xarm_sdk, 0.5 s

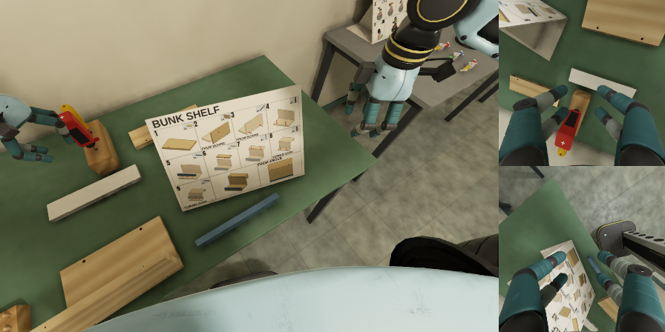R 373 -301 338, 0 0 -100, -97 24 0, 43, tips 19 -30 131, 19 29 132, -19 30 131, -19 -30 131. L 510 358 263, 2 -21 -98, -59 79 -18, 40, tips 19 29 131, 19 -27 131, -19 -27 131, -19 27 131. Base. Head -12 59. Camera 120 -14 671, 50 -11 -86, -21 -98 0
right.set_servo_cartesian([372.7, -301.3, 338.0, -179.8, 0.0, -103.9])
right.set_gripper_position(326)
right.move_thumb(18.8, -29.6, 131.1)
right.move_index(18.6, 29.5, 131.5)
right.move_middle(-18.6, 29.7, 131.3)
right.move_ring(-18.6, -29.8, 131.1)
left.set_servo_cartesian([510.5, 357.6, 262.7, -169.6, -6.1, -144.4])
left.set_gripper_position(304)
left.move_thumb(18.5, 28.8, 131.3)
left.move_index(18.6, -27.4, 131.2)
left.move_middle(-18.6, -27.2, 131.0)
left.move_ring(-18.6, 27.2, 131.1)
base.move(0.0, 0.0, 0.0)
head.move(-12.3, 58.9)

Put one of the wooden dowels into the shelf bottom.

right.set_servo_cartesian([373.1, -301.3, 338.0, -179.8, 0.0, -103.9])
right.move_thumb(18.8, -29.4, 131.8)
right.move_index(18.6, 29.7, 131.6)
right.move_middle(-18.6, 29.2, 131.3)
right.move_ring(-18.6, -30.1, 131.1)
left.set_servo_cartesian([429.9, 317.0, 204.4, -175.1, -22.8, -126.9])
left.set_gripper_position(129)
left.move_thumb(18.5, 15.8, 130.8)
left.move_index(18.6, -16.1, 130.8)
left.move_middle(-18.6, -16.0, 130.5)
left.move_ring(-18.6, 16.0, 130.6)
